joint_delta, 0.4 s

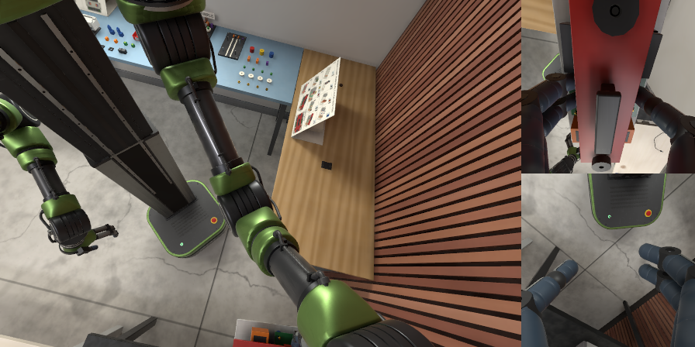R joints 7 -55 132 -32 -76 -92, 118 -259 166, -4 16 -99, -3 99 16, 62, tips 0 -40 145, 12 39 146, -12 39 146. L joints -12 59 85 23 -108 159, 695 54 627, 0 0 -100, 68 -74 0, 46, tips 0 32 145, 12 -29 146, -12 -31 146. Torso joints 838. Base. Camera 502 63 1069, -24 33 -91, 63 77 11

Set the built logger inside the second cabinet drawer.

R503499499500503499501t500499500i500499500m500500500 L499505500500496502485t500476493i500517495m500522494 B490503471
